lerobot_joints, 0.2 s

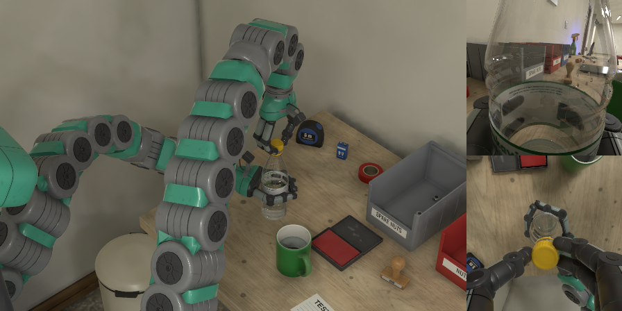R joints 17 11 -9 10 16 35 -155, 656 -221 222, 0 0 -100, -89 45 0, 21, tips 0 -20 145, 12 17 145, -12 19 145. L joints -35 19 21 19 74 25 -48, 654 -263 84, 0 -100 -1, -100 0 0, 0, tips 0 9 142, 12 -4 141, -12 -4 141. Camera -618 -692 1362, 69 31 -65, 40 -92 -2
{"right_j1.pos": 16.8, "right_j2.pos": 11.2, "right_j3.pos": -9.2, "right_j4.pos": 9.6, "right_j5.pos": 15.8, "right_j6.pos": 35.3, "right_j7.pos": -155.1, "right_grip.pos": 17, "right_thumb_x.pos": 0.0, "right_thumb_y.pos": -20.2, "right_thumb_z.pos": 144.9, "right_index_x.pos": 11.5, "right_index_y.pos": 17.4, "right_index_z.pos": 144.5, "right_middle_x.pos": -11.5, "right_middle_y.pos": 19.3, "right_middle_z.pos": 144.7, "left_j1.pos": -34.7, "left_j2.pos": 18.7, "left_j3.pos": 20.9, "left_j4.pos": 19.4, "left_j5.pos": 74.1, "left_j6.pos": 24.6, "left_j7.pos": -48.5, "left_grip.pos": 0, "left_thumb_x.pos": 0.0, "left_thumb_y.pos": 8.6, "left_thumb_z.pos": 141.9, "left_index_x.pos": 11.5, "left_index_y.pos": -3.6, "left_index_z.pos": 141.4, "left_middle_x.pos": -11.5, "left_middle_y.pos": -3.5, "left_middle_z.pos": 141.3}

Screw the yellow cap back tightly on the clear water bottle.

{"right_j1.pos": 16.7, "right_j2.pos": 11.1, "right_j3.pos": -9.3, "right_j4.pos": 10.0, "right_j5.pos": 16.0, "right_j6.pos": 34.9, "right_j7.pos": -140.2, "right_grip.pos": 5, "right_thumb_x.pos": 0.0, "right_thumb_y.pos": 3.8, "right_thumb_z.pos": 132.9, "right_index_x.pos": 11.5, "right_index_y.pos": 2.7, "right_index_z.pos": 139.9, "right_middle_x.pos": -11.5, "right_middle_y.pos": 0.5, "right_middle_z.pos": 137.9, "left_j1.pos": -34.9, "left_j2.pos": 18.9, "left_j3.pos": 21.1, "left_j4.pos": 19.4, "left_j5.pos": 74.3, "left_j6.pos": 24.8, "left_j7.pos": -48.8, "left_grip.pos": 0, "left_thumb_x.pos": 0.0, "left_thumb_y.pos": -10.5, "left_thumb_z.pos": 131.8, "left_index_x.pos": 11.5, "left_index_y.pos": 5.3, "left_index_z.pos": 137.9, "left_middle_x.pos": -11.5, "left_middle_y.pos": 5.5, "left_middle_z.pos": 137.7}
